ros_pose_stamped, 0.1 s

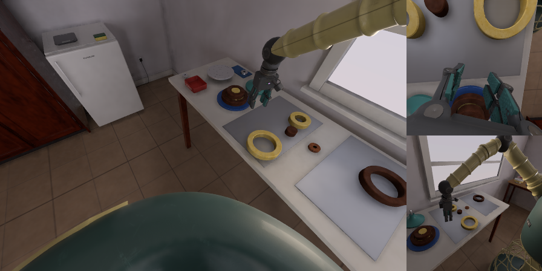R 754 75 117, 1 0 -100, -65 76 0, 52. Camera 117 34 602, 55 28 -79, 46 -89 0
pose: {position: {x: 0.7538, y: 0.0745, z: 0.1170}, orientation: {x: -0.344, y: 0.939, z: 0.000, w: 0.006}}
gripper: {position: 0.0519}

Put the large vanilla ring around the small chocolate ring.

pose: {position: {x: 0.7196, y: 0.0319, z: 0.1158}, orientation: {x: -0.345, y: 0.939, z: 0.000, w: 0.001}}
